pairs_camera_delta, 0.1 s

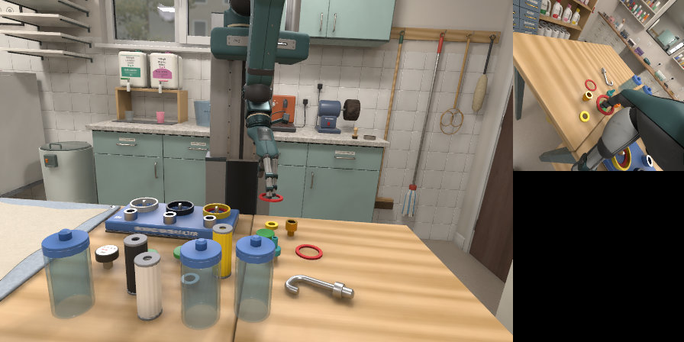R 22 29 773, -7 94 34, 19 35 -92, 96, tips 15 -12 123, 21 110 122, 4 135 117. Base. Camera 325, 5 -96 -26

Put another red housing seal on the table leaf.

position x=+52 y=+18 z=-1 rotation rx=+0.6 ry=-7.2 rz=-2.2 thumb thumb_x=+0 thumb_y=+0 thumb_z=+0 index index_x=+1 index_y=-2 index_z=+1 middle middle_x=-2 middle_y=+4 middle_z=-3 | base forward=+0 left=+0 turn_left=+0.0
